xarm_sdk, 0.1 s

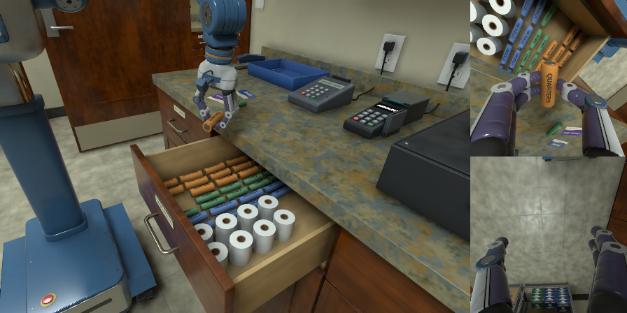R 659 -225 235, 0 0 -100, 0 100 0, 126, tips 0 -75 146, 12 74 147, -12 74 147. L 494 439 236, -16 0 -99, -85 -50 14, 19, tips 0 18 145, 12 -17 146, -12 -17 146. Camera 1020 143 503, -70 48 -52, 55 83 3
right.set_servo_cartesian([658.6, -224.9, 234.7, -180.0, -0.2, -180.0])
right.set_gripper_position(850)
right.move_thumb(0.0, -74.9, 145.6)
right.move_index(11.5, 73.6, 146.7)
right.move_middle(-11.5, 73.6, 146.7)
left.set_servo_cartesian([494.1, 439.4, 236.3, 171.9, 4.4, -60.0])
left.set_gripper_position(125)
left.move_thumb(0.0, 18.2, 145.0)
left.move_index(11.5, -17.4, 146.4)
left.move_middle(-11.5, -17.5, 146.5)

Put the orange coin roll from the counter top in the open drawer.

right.set_servo_cartesian([658.9, -225.0, 234.6, -180.0, -0.1, -180.0])
left.set_servo_cartesian([470.5, 416.5, 196.4, 168.9, 2.7, -73.9])
left.set_gripper_position(27)
left.move_thumb(0.0, -12.4, 128.2)
left.move_index(11.5, 7.6, 135.4)
left.move_middle(-11.5, 7.6, 135.4)
